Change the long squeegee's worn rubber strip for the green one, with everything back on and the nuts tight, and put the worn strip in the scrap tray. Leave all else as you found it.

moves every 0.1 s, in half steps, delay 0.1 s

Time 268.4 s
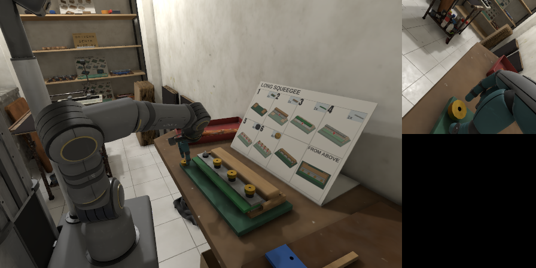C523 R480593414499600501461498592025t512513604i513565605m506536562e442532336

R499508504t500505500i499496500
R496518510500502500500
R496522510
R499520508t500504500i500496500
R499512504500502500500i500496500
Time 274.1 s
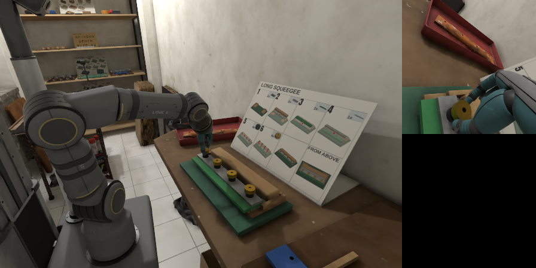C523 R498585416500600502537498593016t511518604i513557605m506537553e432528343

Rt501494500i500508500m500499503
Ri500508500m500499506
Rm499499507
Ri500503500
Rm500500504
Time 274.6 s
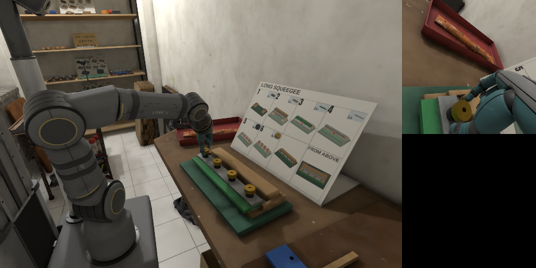C523 R498585416500600502537498593025t512513604i513565605m505536559e432528343

Rt501499501
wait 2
R492498523
R486498546
R489500561498500500500
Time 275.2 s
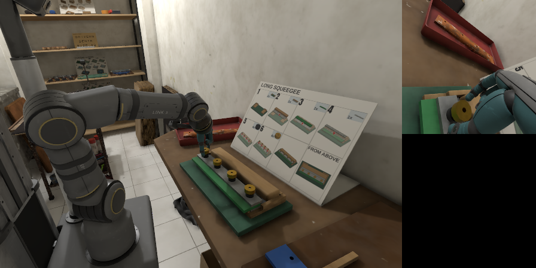C523 R498585416500600502537498593026t513512605i513566605m506536562e432528343

R506500558
R527502541i500501500
R545500522t498505499
R550502493t497505499
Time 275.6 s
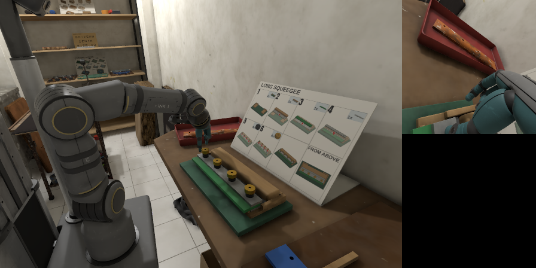C523 R497585426500600501538499593029t515509605i513566605m506536562e433526350

R546502469t494504499
R527502450t494501499
R504502444t494497500
R478502453t495494500
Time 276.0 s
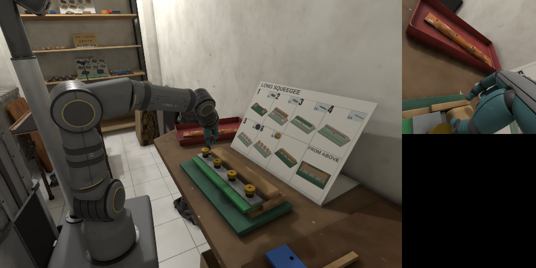C523 R504585424500600501538499593020t514519603i513567605m506536562e435526355

R460500475t498492501
R455498502t500494501
R459498523t503495501
R479498541t505498501
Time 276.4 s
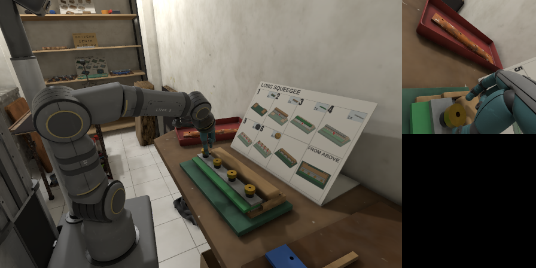C523 R500585418500600501537499593026t507512604i513567605m506536562e432527346

R502500549t506502501
R527500541t506506500
R546502526t503510500
R555504497t499512500
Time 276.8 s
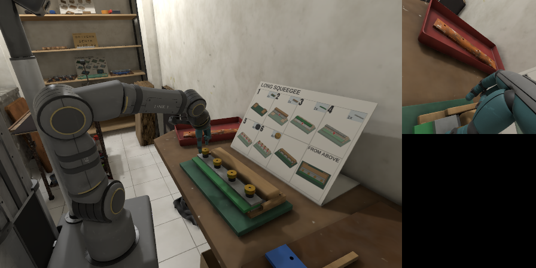C523 R497585425500600501537499593036t515503605i513567605m506536562e433526350

R554504471t494510500
R533504451t491505500e505504483
R504504442t490498500e496508451
R473502455t493495500
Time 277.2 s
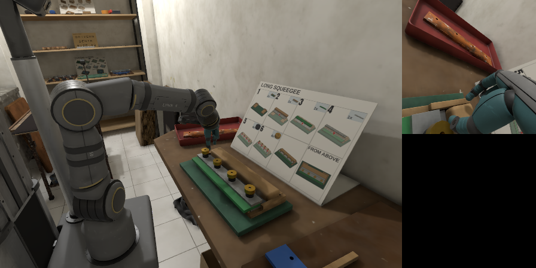C523 R504586424500600501538499593019t518519604i513567605m506536562e435526356

R456498474t496494500
R451498504t500495500
R457498527t503496500
R478498545t506498500
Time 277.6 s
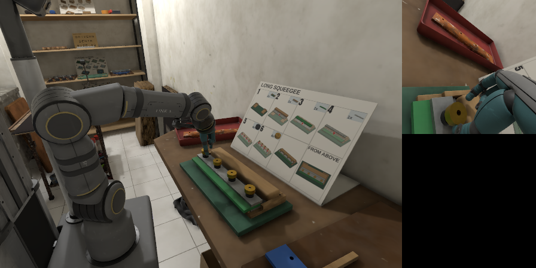C523 R499586418500600501538499593026t508513604i513567605m506536562e432527346

R503498553
R529498544t506505500
R548500527t502507500
R551500499t499508500
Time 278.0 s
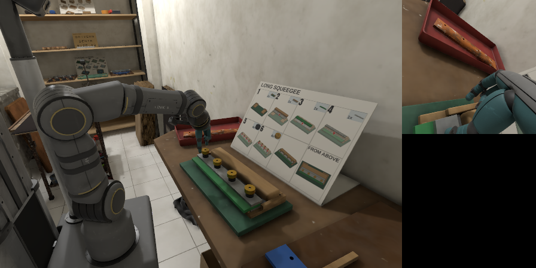C523 R497586425500600501537499593033t516506604i513567605m506536562e433526350

R545502473t494507500
R524502454t492503500
R504504444t490498501
R480504454t492492501
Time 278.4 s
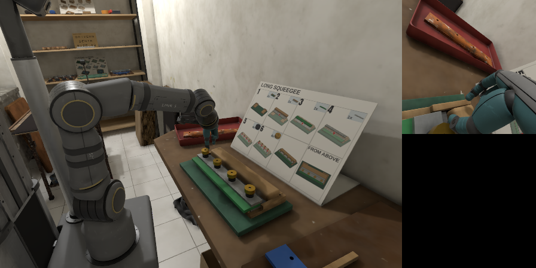C523 R504586424500600501538499593017t518522603i513567605m506536562e434526355

R460502473t496488502
R455500502t499488501
R459498525t503491501
R480498545t505495500
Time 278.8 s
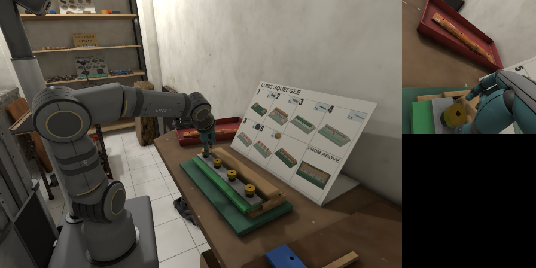C523 R500586418500600501538499593024t506515604i513567605m506536562e432527347

R503498551t507500500
R529498544t507504500
R546496526t504509500
R553498499t500512500
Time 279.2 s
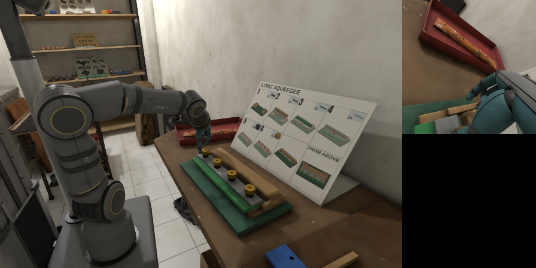C523 R497586424500600501537499593038t513501604i513567605m506536562e433526351

R548498472t494512500
R529500452t492507500
R504500444t489500501
R475502455t490494501
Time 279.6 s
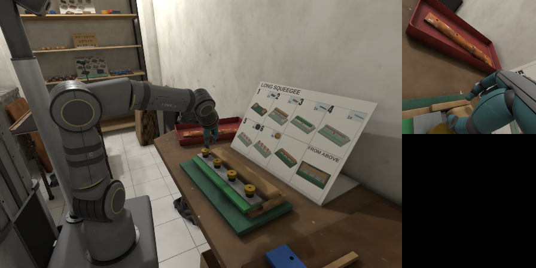C523 R504585423500600501538499593018t519521603i513567605m506536562e434526356

R455504476t494490501
R453504504500500500500t498489501
R460504521t503491501
R479502502t506495501
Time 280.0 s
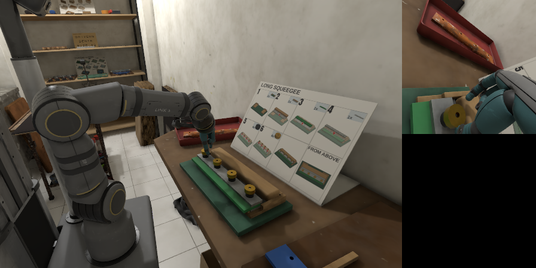C523 R499586418500600501538499593025t504513604i513567605m506536562e431527347

R501502474t508500501e498506475
R512500466t507503500
R510500475t504504500
hold
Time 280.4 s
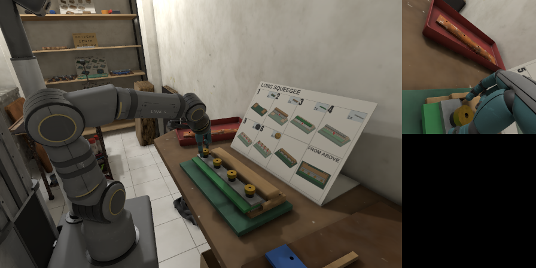C523 R497586416500600501538499593030t511508605i513567605m506536562e430528344

Rt500502500
hold
hold
R494500523t500501500
R488502547
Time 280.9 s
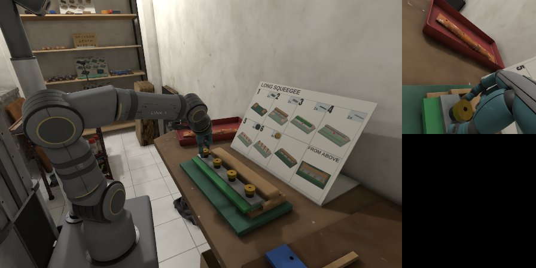C523 R498586415500600501538499593027t513511605i513567605m506536562e430528343

R493502564
R508502560
R531500544
R548502525t498505500
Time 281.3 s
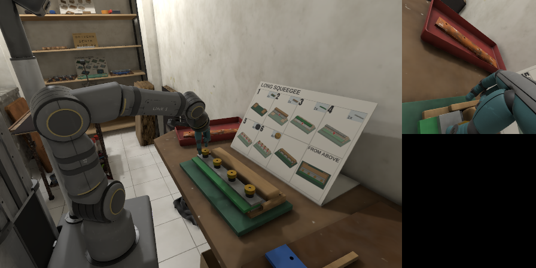C523 R496586423500600501538499593030t514508605i513567605m506536562e432526349

R553502497
R545502473t494503499
R524500454
R500498443t494497499
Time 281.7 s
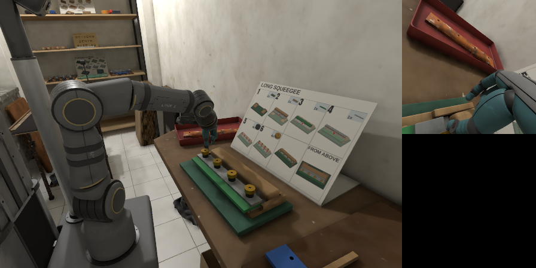C523 R503587426500600501538499593023t515516605i513567605m506536562e435526357

R471498446
R453500455t499495500
R460500473
Rt502497501
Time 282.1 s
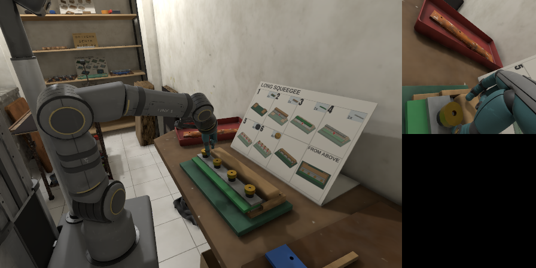C523 R502587418500600501538499593025t509514604i513567605m506536562e432527348

Rt503499501
Rt503500501
Rt502501500
hold
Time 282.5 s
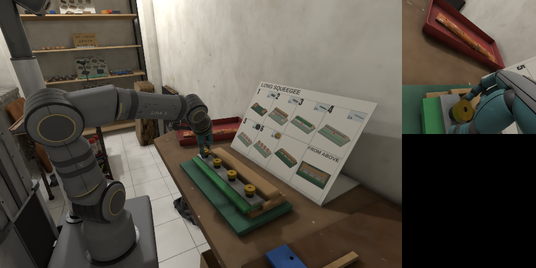C523 R498587416500600501538499593027t512511605i513567605m506536562e430527345

R496498511
R488498534
R489496553
R502496559
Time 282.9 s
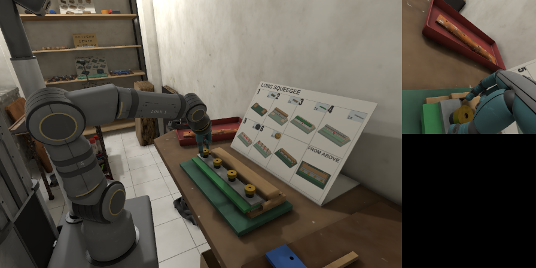C523 R497587419500600501538499593027t512512604i513567605m506536562e430527345

R519496552
R538500537t500506500
R549500511t498508500
R550500482t495507500
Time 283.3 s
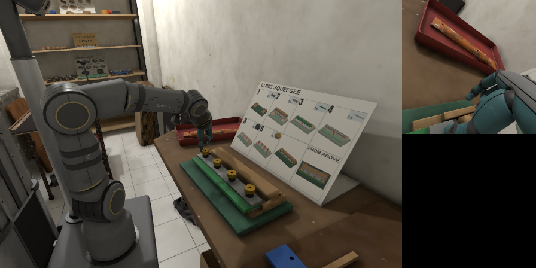C523 R499586427499600501538499593029t517510604i513567605m506536562e433526353

R540500454
R522500431t494500500
R494500432t494496500
R460500452t498495500
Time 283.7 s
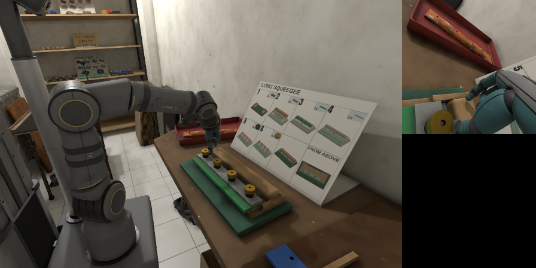C523 R505586420500600501538499593022t512517604i513567605m506536562e434526356

R447500477t501496500
R461500491
hold
R496500499t501499500
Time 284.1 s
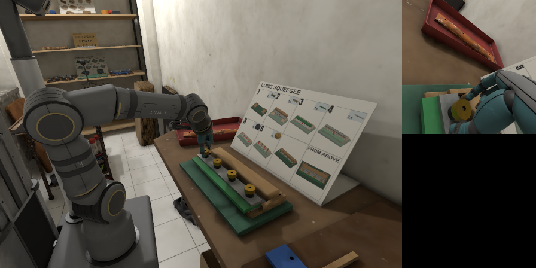C523 R498586415500600502538499593026t512513604i513567605m506536562e430527345

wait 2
R502498500500502500500t501505500i500496500
R502498502502498500500t500505500
R502500502500468500500t500505500i499496500e524500504
R502500500500434502500t500504500i500496500
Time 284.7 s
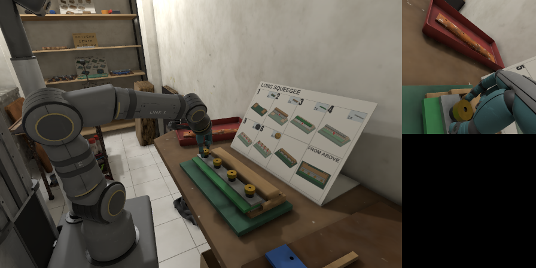C523 R498586416500600501538499592022t513515604i513564605m506536562e429527345

R504502501500408502500t500504500i500496500
R504500501502406502500t500504500
R504496501502432498500t500504500i500496500
Rt500504500
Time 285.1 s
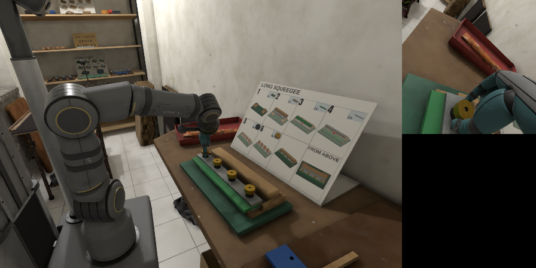C523 R498587415498600500503500600017t513519604i513560605m506536562e436526353

Rt500499500i500497500
R500500500500500500500i500497501
R500500500500528502500i500496500
R500500498500558502500t501511498i501493498m500500499
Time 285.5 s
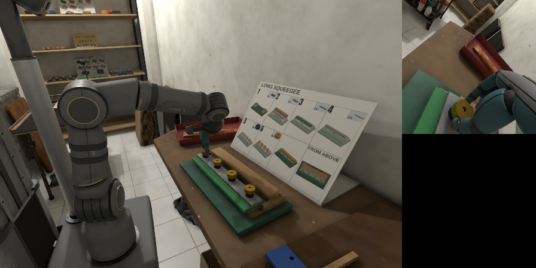C523 R498586415499600501481499598014t513520605i513557605m506536562e437526360

R502496498500580500500t502521494i503484494m500500498
R502494500500590498500t503528490i504477490m500500497
R502494500501592496500
R502494502500594498500i502476490m500500497
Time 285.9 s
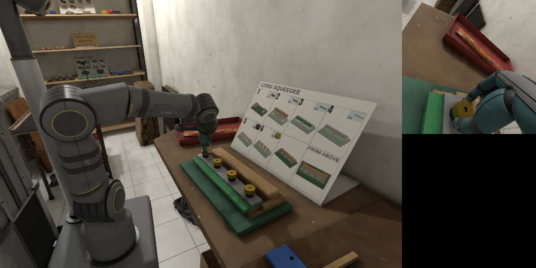C523 R498587415498600501519500598010t511523604i515555605m506536560e434527347

R502494502500594498500t507526491m500500497
R502494500502594498500t510525491
R504496499502594498500t510527490m500500497
R504496499502590498500
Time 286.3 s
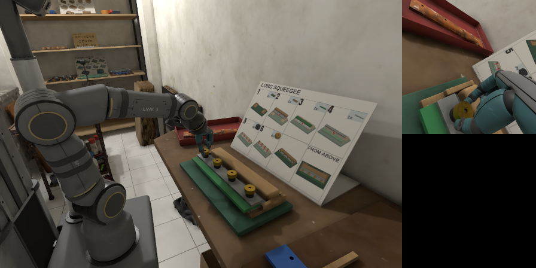C523 R498586416500600501561500579010t508522604i513555605m506536557e424527346

R502496498500574500500i504478491m500500497
R500500498500476500500
hold
Rt510526490m500501499
